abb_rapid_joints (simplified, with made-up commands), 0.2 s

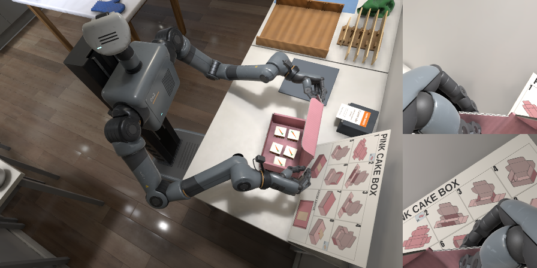R joints 23 36 -21 106 17 -41 103, 708 -156 992, 53 77 -35, 83 -56 1, 0, tips 16 39 123, 24 53 124, 6 54 125, -13 42 57. L joints 25 19 -9 102 25 -47 78, 720 143 989, 46 -81 -35, -87 -49 0, 0, tips 16 -38 123, 24 -52 124, 6 -52 125, -13 -42 57. Torso joints 581. Base. Camera 563 -433 1768, -28 37 -89, 93 32 -17
T_ROB_R: MoveAbsJ [23.4,35.7,-20.8,105.9,17.4,-40.9,103.4], v10, fine, tool0;
T_ROB_R: g_MoveTo 0.0;
T_ROB_R: Set_thumb [16.0,38.9,122.7];
T_ROB_R: Set_index [24.0,52.7,124.3];
T_ROB_R: Set_middle [5.6,54.0,124.8];
T_ROB_R: Set_ring [-13.5,42.2,57.1];
T_ROB_L: MoveAbsJ [24.6,18.9,-8.9,102.2,25.5,-47.4,77.7], v10, fine, tool0;
T_ROB_L: g_MoveTo 0.0;
T_ROB_L: Set_thumb [16.4,-37.5,122.5];
T_ROB_L: Set_index [23.9,-51.8,123.7];
T_ROB_L: Set_middle [5.6,-52.4,125.1];
T_ROB_L: Set_ring [-13.5,-42.1,56.7];
Set_torso [581.1];
Set_base [0.0,0.0,0.0];

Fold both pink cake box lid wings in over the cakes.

T_ROB_R: MoveAbsJ [21.6,22.7,-21.4,107.4,-7.5,-52.1,114.4], v300, fine, tool0;
T_ROB_R: Set_thumb [18.7,52.2,118.0];
T_ROB_R: Set_index [23.0,45.1,121.3];
T_ROB_R: Set_middle [5.6,45.0,119.8];
T_ROB_R: Set_ring [-13.5,43.2,56.1];
T_ROB_L: MoveAbsJ [21.9,9.7,-12.8,104.7,-1.8,-50.2,94.4], v200, fine, tool0;
T_ROB_L: g_MoveTo 0.3;
T_ROB_L: Set_thumb [18.1,-49.8,118.2];
T_ROB_L: Set_index [24.0,-46.7,121.7];
T_ROB_L: Set_middle [5.6,-42.2,119.8];
T_ROB_L: Set_ring [-13.4,-42.2,56.3];
Set_torso [580.2];
